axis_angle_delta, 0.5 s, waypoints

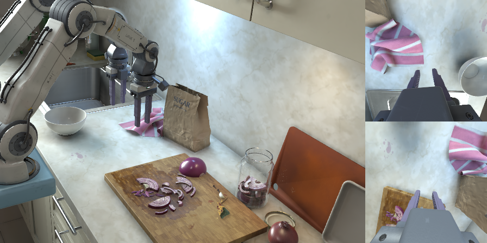R 722 -50 131, 0 0 -100, 97 24 0, 32. L 739 179 107, 0 0 -100, -99 -12 0, 32. Camera 106 -1168 780, 51 73 -45, 84 -54 8

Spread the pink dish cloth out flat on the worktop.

right position: 0.9 0.5 -0.4; rotation: 0.00 -0.01 1.00 5.9
left position: 1.1 -0.9 -1.4; rotation: -0.02 -0.03 -1.00 4.9
